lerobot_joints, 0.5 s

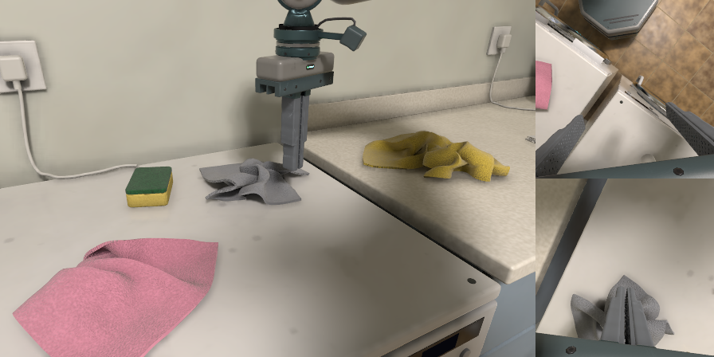R joints 29 97 -38 107 -87 80 -143, 411 -631 71, 0 0 -100, 42 91 0, 3. L joints 99 11 -85 88 -81 97 -102, 593 -36 208, 0 0 -100, 0 100 0, 128. Torso joints 683. Camera 279 -72 307, 27 -86 -42, -95 -30 1
{"right_j1.pos": 29.4, "right_j2.pos": 97.2, "right_j3.pos": -38.3, "right_j4.pos": 106.6, "right_j5.pos": -86.7, "right_j6.pos": 79.7, "right_j7.pos": -142.7, "right_grip.pos": 2, "left_j1.pos": 99.5, "left_j2.pos": 10.6, "left_j3.pos": -84.7, "left_j4.pos": 88.0, "left_j5.pos": -80.9, "left_j6.pos": 97.2, "left_j7.pos": -101.6, "left_grip.pos": 100, "t1.pos": 682.8}

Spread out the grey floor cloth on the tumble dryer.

{"right_j1.pos": 26.4, "right_j2.pos": 94.9, "right_j3.pos": -41.9, "right_j4.pos": 105.7, "right_j5.pos": -90.1, "right_j6.pos": 73.8, "right_j7.pos": -142.1, "right_grip.pos": 5, "left_j1.pos": 99.5, "left_j2.pos": 10.6, "left_j3.pos": -84.7, "left_j4.pos": 88.0, "left_j5.pos": -80.9, "left_j6.pos": 97.2, "left_j7.pos": -101.6, "left_grip.pos": 100, "t1.pos": 682.8}
